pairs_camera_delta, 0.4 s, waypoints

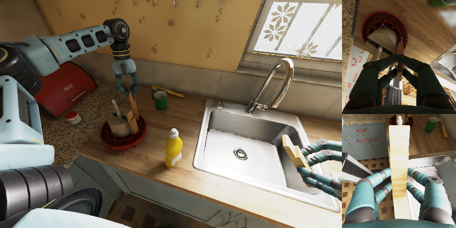R 307 121 307, -63 27 73, 44 -65 62, 25, tips 19 -20 130, 19 21 130, -19 21 131, -19 -21 131. L -173 -92 572, 4 84 55, 97 -16 17, 0, tips 19 2 128, 19 -8 129, -19 -8 130, -19 11 131. Base. Head 27 45. Camera 1494, 0 -71 -71

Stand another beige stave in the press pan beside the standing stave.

R: position x=+0 y=+0 z=+0 rotation rx=+0.0 ry=-0.1 rz=+0.1 grip=-15 thumb thumb_x=+0 thumb_y=+20 thumb_z=-8 index index_x=+0 index_y=-35 index_z=-20 middle middle_x=+0 middle_y=-36 middle_z=-20 ring ring_x=+0 ring_y=+35 ring_z=-19 | L: position x=-4 y=+31 z=+30 rotation rx=+0.3 ry=+0.1 rz=-0.2 thumb thumb_x=+0 thumb_y=-17 thumb_z=-11 index index_x=+0 index_y=+29 index_z=-20 middle middle_x=+0 middle_y=+33 middle_z=-23 ring ring_x=+0 ring_y=-35 ring_z=-23 | base forward=+0 left=+0 turn_left=+0.0
